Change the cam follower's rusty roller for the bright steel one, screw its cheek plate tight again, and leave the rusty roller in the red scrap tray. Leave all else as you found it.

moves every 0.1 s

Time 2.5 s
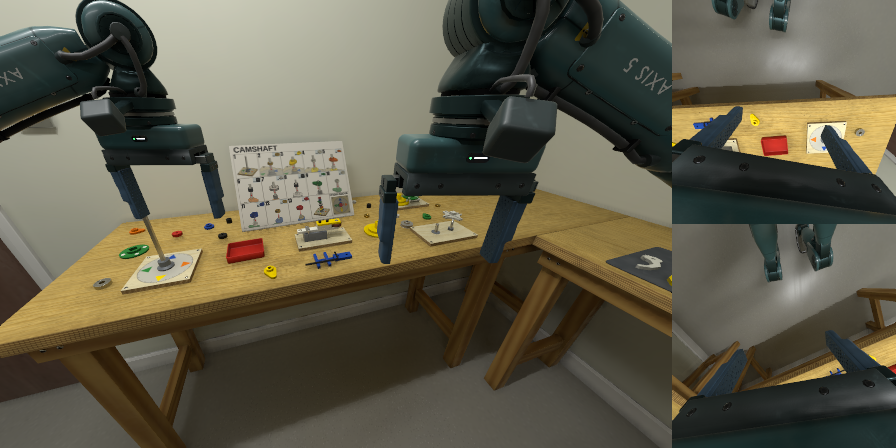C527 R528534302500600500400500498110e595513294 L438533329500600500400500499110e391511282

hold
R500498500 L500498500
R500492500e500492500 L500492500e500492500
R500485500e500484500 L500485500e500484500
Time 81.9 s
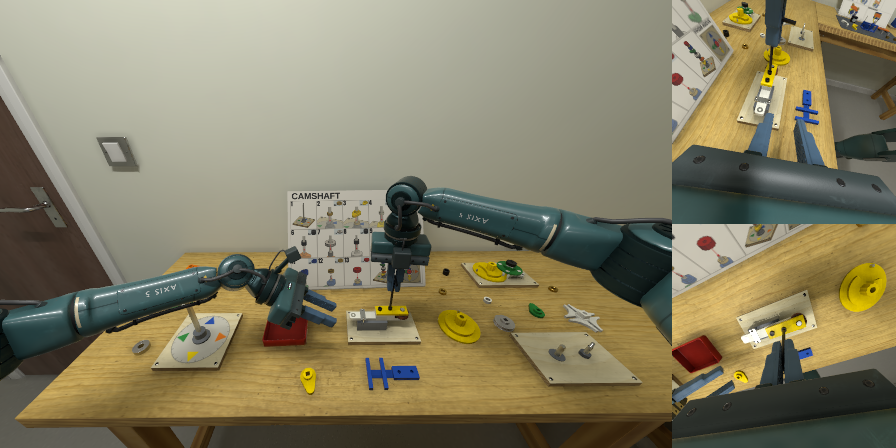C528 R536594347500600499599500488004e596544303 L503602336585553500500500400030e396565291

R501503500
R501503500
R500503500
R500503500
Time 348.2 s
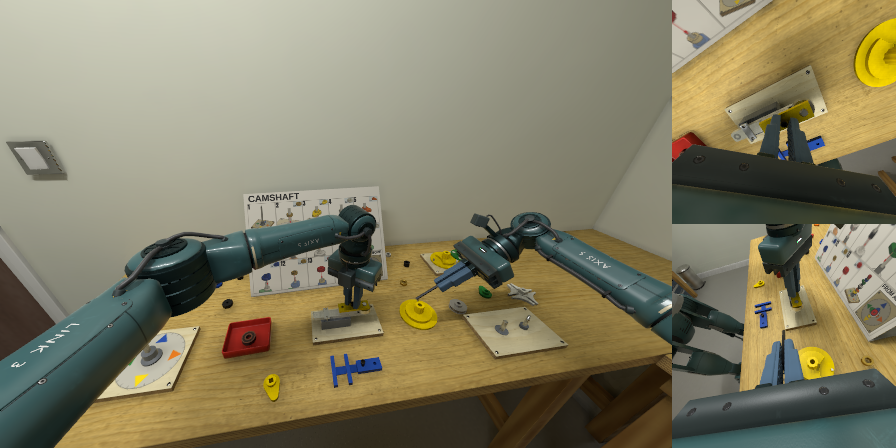C527 R557592348419558487485501599004e617568282 L510609351500600499586499448010e446554312

hold
L500500500500500500497
hold
hold
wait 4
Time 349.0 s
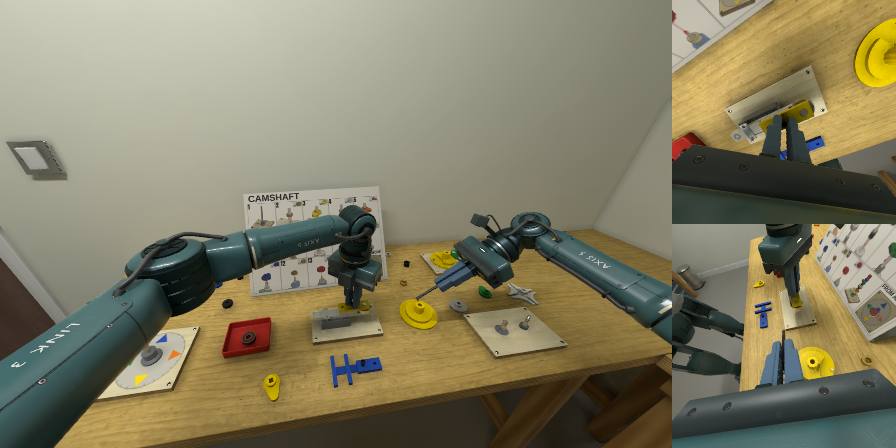C527 R557592348419558487485501599004e617568282 L510609351500600499586499448009e446554312

L500500500500504500500
L500500500500519500500
L500500500500533500500
L500500500500538500500
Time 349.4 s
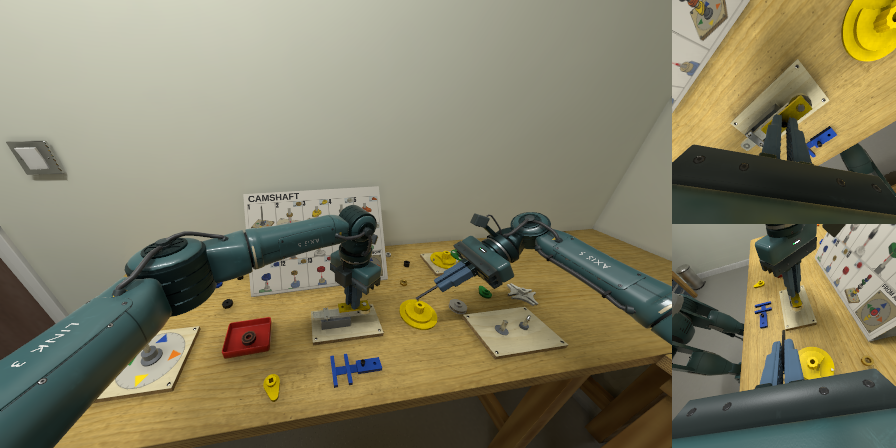C527 R557592348419558487485501599004e617568282 L510609351500600499563499422009e446554312

L500500500500538500500
L500500500500538500500
L500500500500539500500
L500500500500539500500
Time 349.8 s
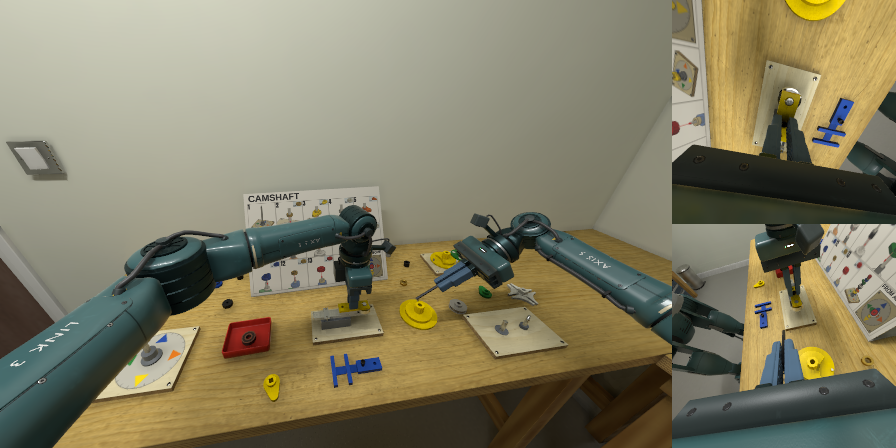C527 R557592348419558487485501599004e617568282 L510609351499600499509499400009e446553312

L500500500500539500500
L500500499500539500500
L500500499500539500500
L500500500500539500500
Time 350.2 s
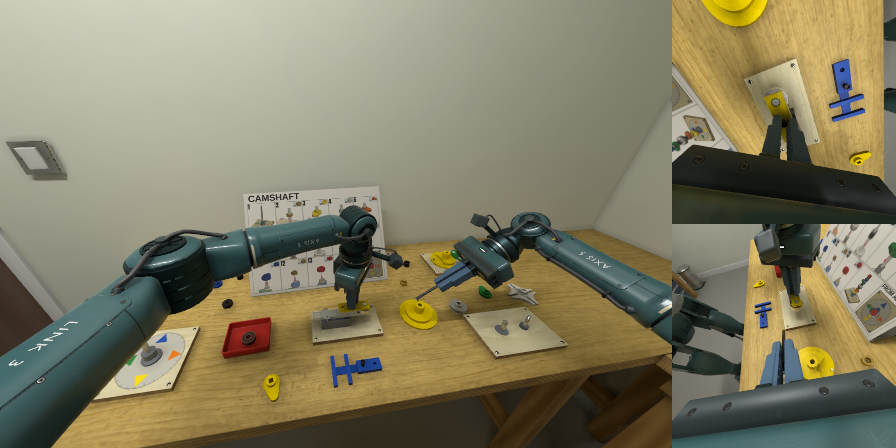C527 R557592348419558487485501599004e617568282 L510609351499600500451500413009e446553312

L500500500500539499500
L500500500500538499500
L500500500500539500500
L500500500500540500500
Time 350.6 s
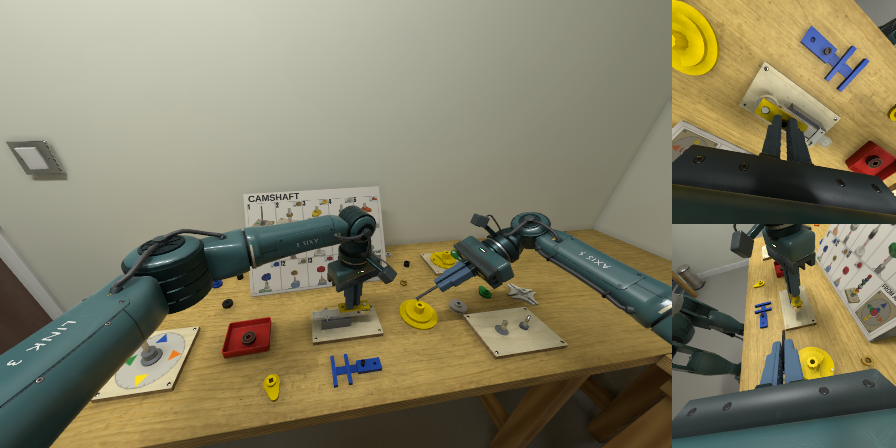C527 R557592348419558487485501599004e617568282 L510609351500600500410500456009e445553312

L500500500500539500500
L500500500500539500500
L500500500500539500500
L500500500500539500500
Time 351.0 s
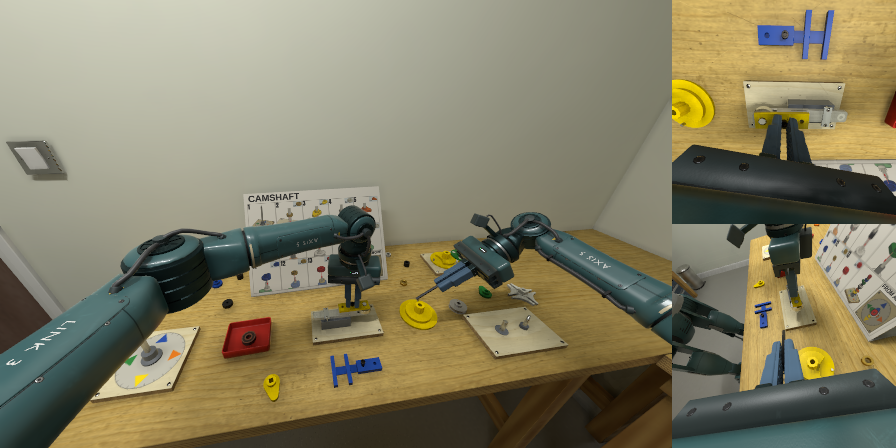C527 R557592348419558487485501599004e617568282 L510609351500600500401500514009e445553312

L500500500500539500500
L500500500500535500500
L500500500500520500500
hold
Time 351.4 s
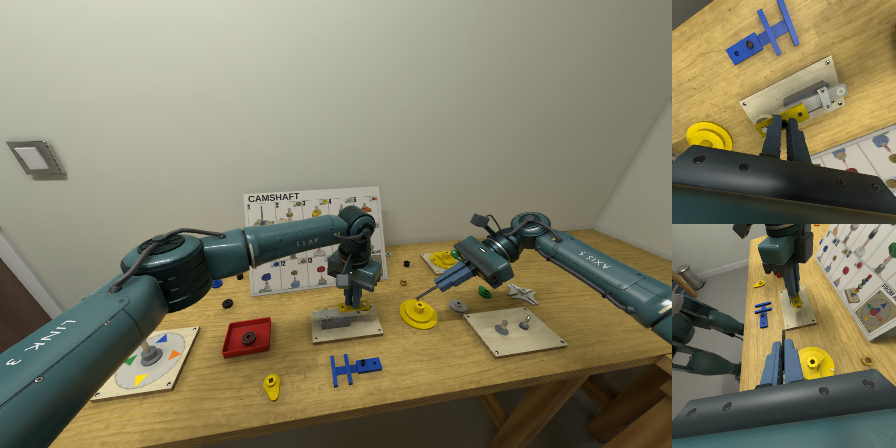C527 R557592348419558487485501599004e617568282 L510609351500600500414500552009e445552312

L500500500500501500500
hold
hold
L500500500500500500507
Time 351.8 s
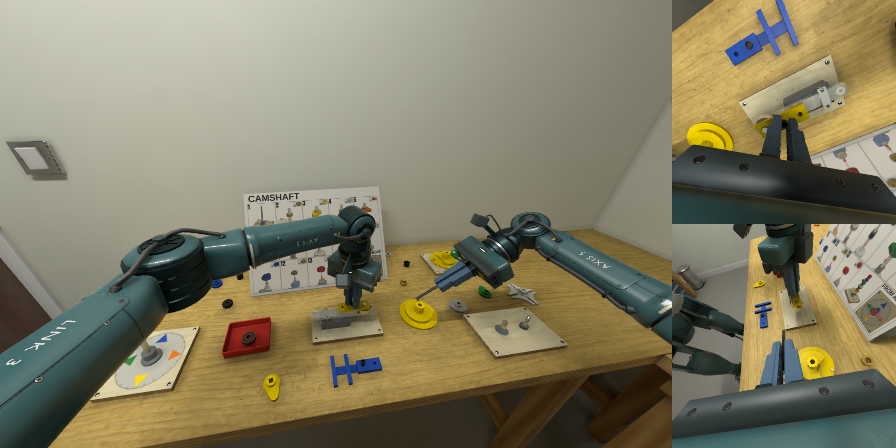C527 R557592348419558487485501599004e617568282 L510609350500600500415500552010e445552312

hold
hold
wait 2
L500500500500494500500
L500500500500473500500
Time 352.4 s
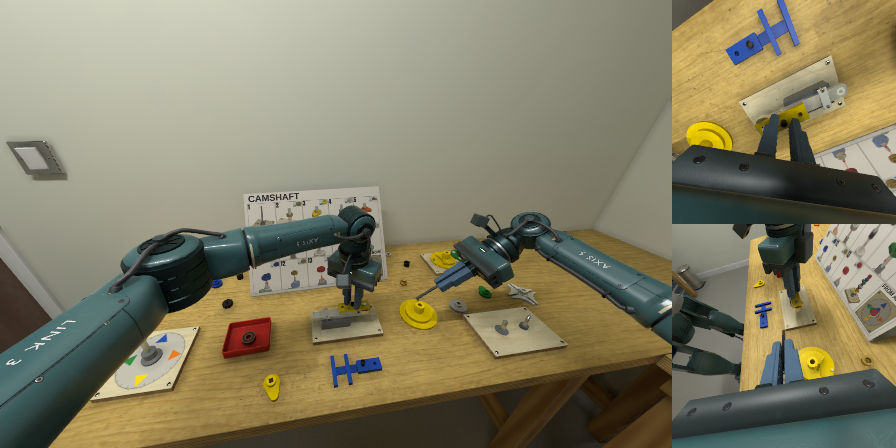C527 R557592348419558487485501599004e617568282 L510609351500600500413500549016e445552312

L500500500500452500500
L500500500500443500500
L500500500500441500500
L500500500500441500500
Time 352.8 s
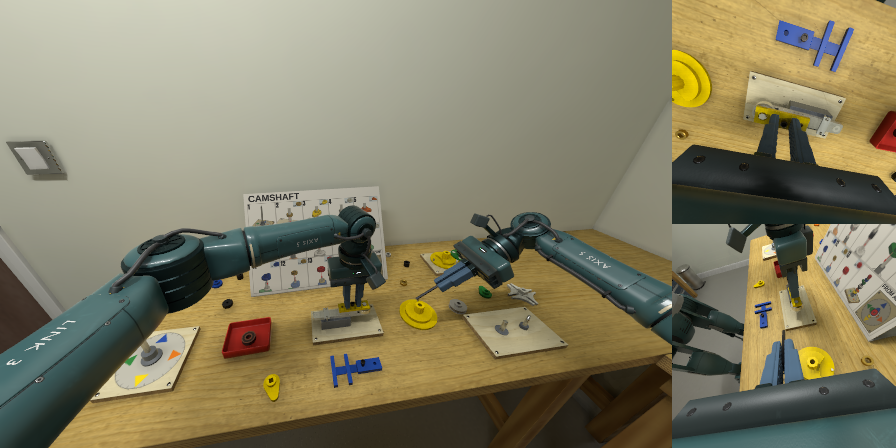C527 R557592348419558487485501599004e617568282 L510609351500600500404500471016e445552312

L500500500500442500500
L500500500500441500500
L500500500500441500500
L500500501500441500500
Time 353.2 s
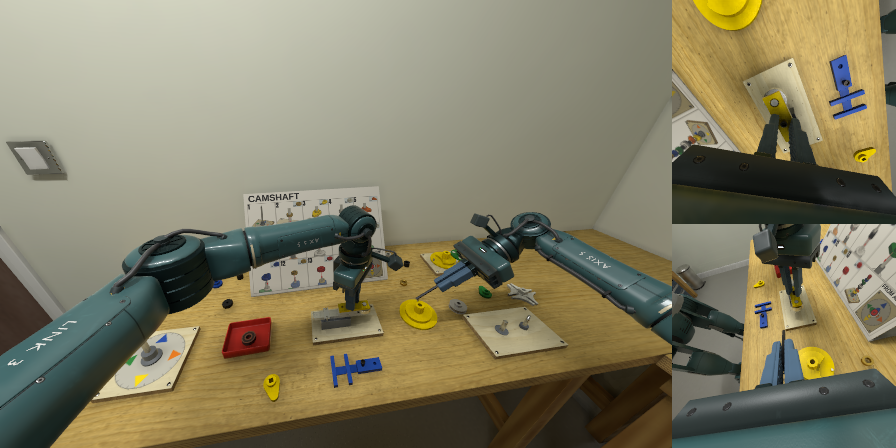C527 R557592348419558487485501599004e617568282 L510609351500600500463500407016e446553312

L500500501500441500500
L500500500500441500500
L500500499500442500500
L500500499500441500500
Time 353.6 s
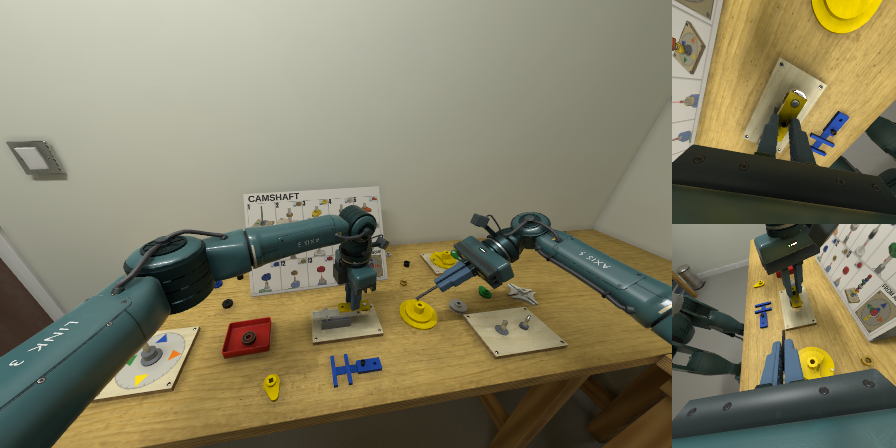C527 R557592348419558487485501599004e617568282 L510609351500600499550500413016e446553312

L500500500500447500500
L500500500500469500500
hold
L500500500500499500500
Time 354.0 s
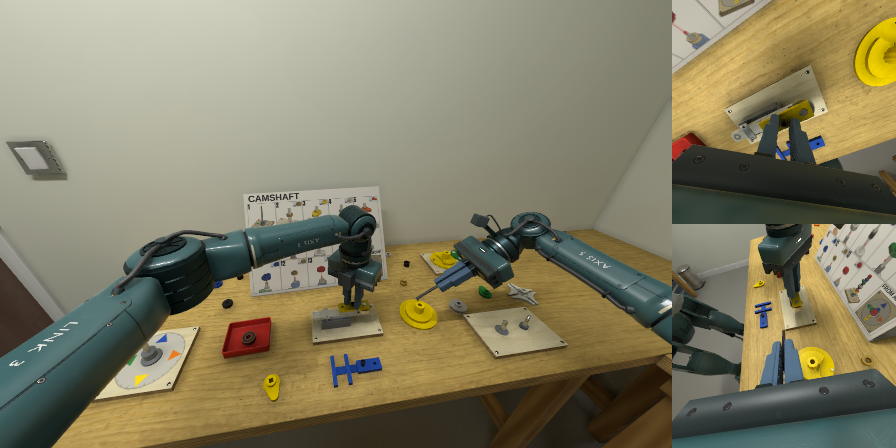C527 R557592348419558487485501599004e617568282 L510609351500600499585500448016e446553312

hold
hold
L500500500500500500496
hold
hold
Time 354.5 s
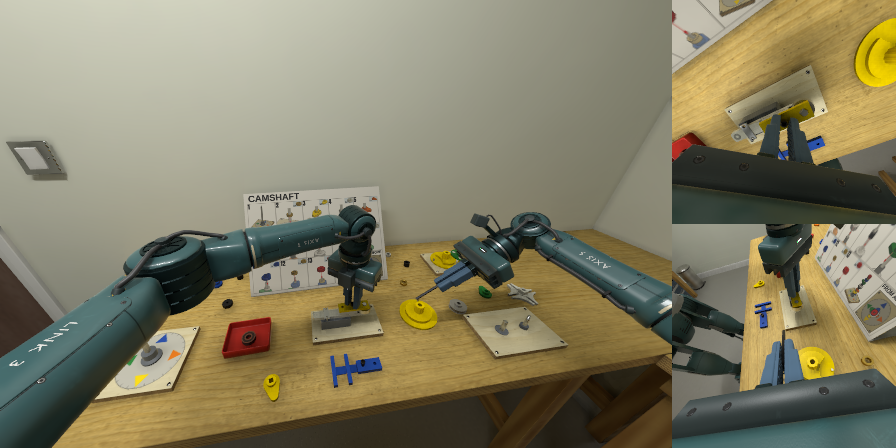C527 R557592348419558487485501599004e617568282 L510609351500600499586500448012e446553312

L500500500500500500497
hold
L500500500500500500497
hold
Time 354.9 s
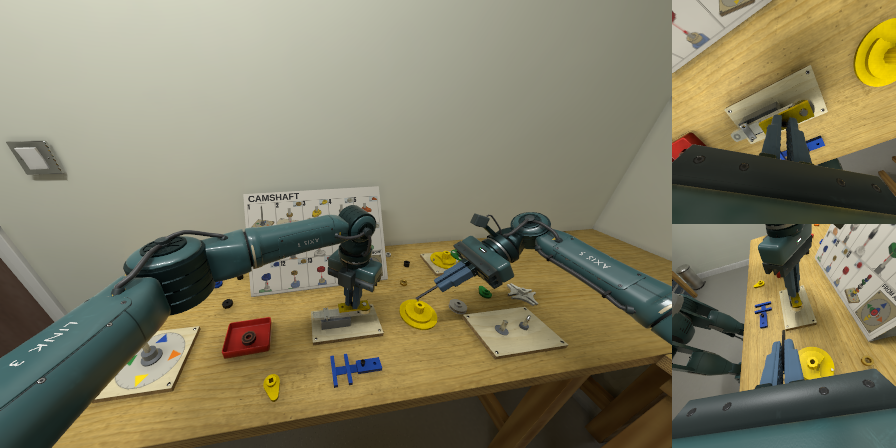C527 R557592348419558487485501599004e617568282 L510609351500600499586499448009e446553312

hold
hold
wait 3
L500500500500504500500
L500500500500519500500
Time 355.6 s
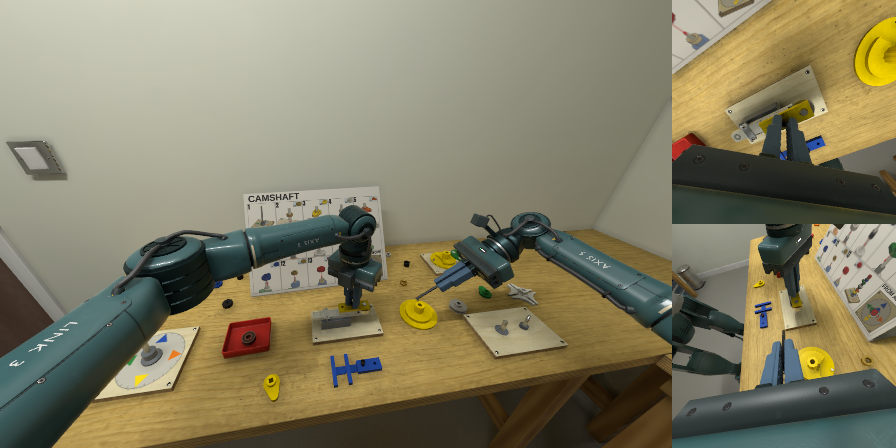C527 R557592348419558487485501599004e617568282 L510609351500600499584500446009e446553312

L500500500500533500500
L500500500500538500500
L500500500500539500500
L500500500500538500500
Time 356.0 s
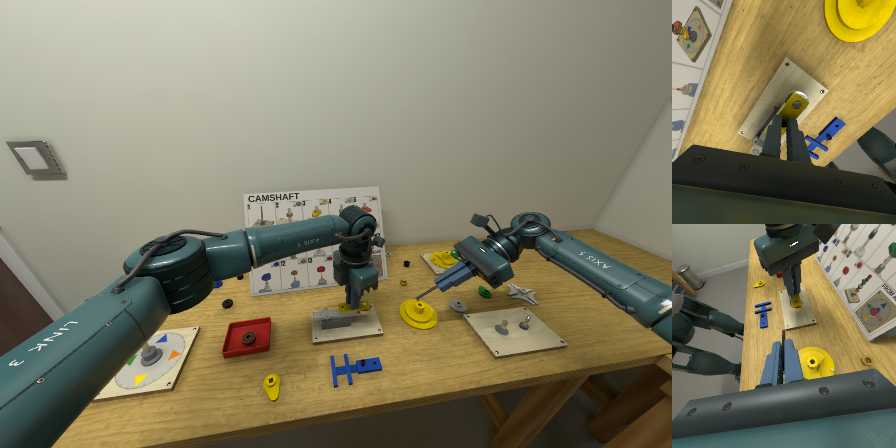C527 R557592348419558487485501599004e617568282 L510609351500600500544500410009e446553312

L500500500500539500500
L500500500500539500500
L500500500500539500500
L500500500500538500500
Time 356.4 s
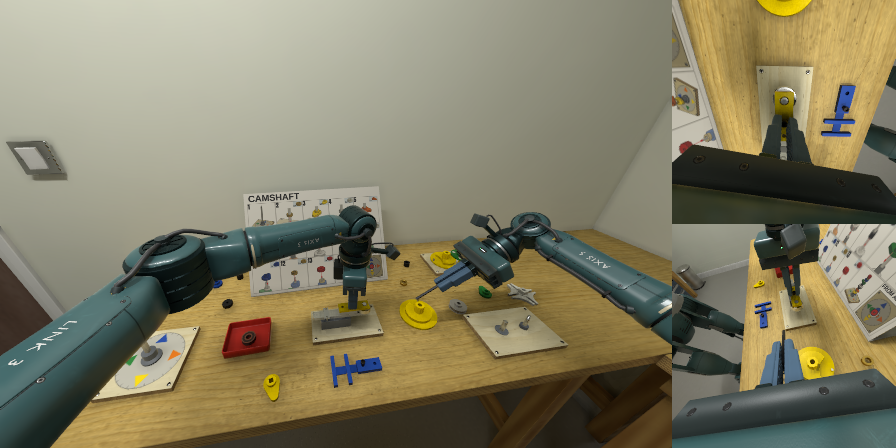C527 R557592348419558487485501599004e617568282 L510609351499600500486500401009e446553312

L500500500500539500500
L500500500500539500500
L500500500500539500500
L500500500500538500500
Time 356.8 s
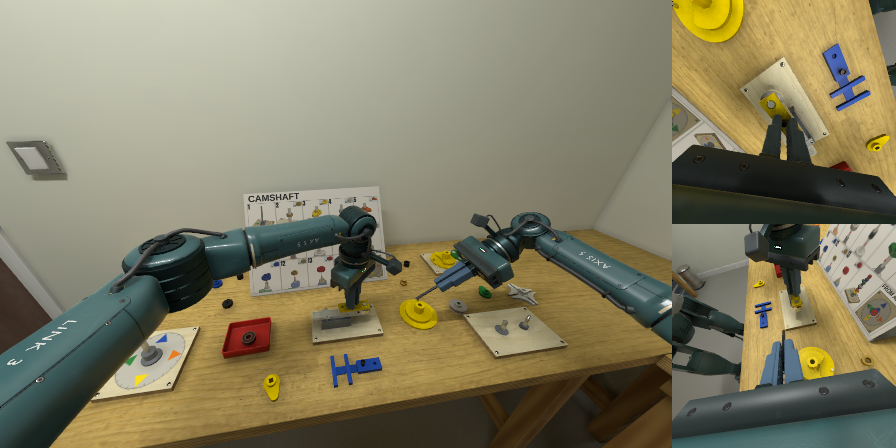C527 R557592348419558487485501599004e617568282 L510609351499600500433500426009e446552312

L500500500500539500500
L500500500500539500500
L500500500500539500500
L500500500500539500500
